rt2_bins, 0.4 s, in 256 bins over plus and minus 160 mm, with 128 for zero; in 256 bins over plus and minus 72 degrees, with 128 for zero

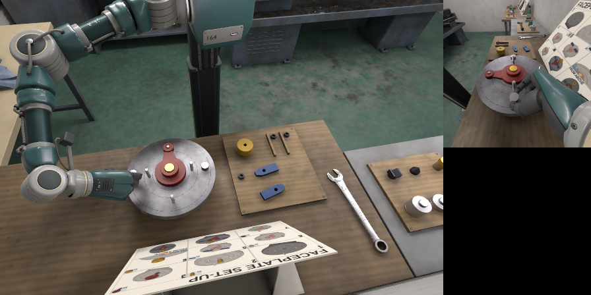R 431 -353 98, -52 26 -81, 44 90 1, 10, tips 15 29 124, 15 62 125, 6 45 63, -10 42 56, -22 41 51. Base. Camera 840 -230 734, -55 19 -82, 30 95 2

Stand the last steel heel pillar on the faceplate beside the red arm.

0 128 129 121 127 129 128 255 128 128 128 128 128 128 128 128 128 128 128 128 128 128 128 128 128 128
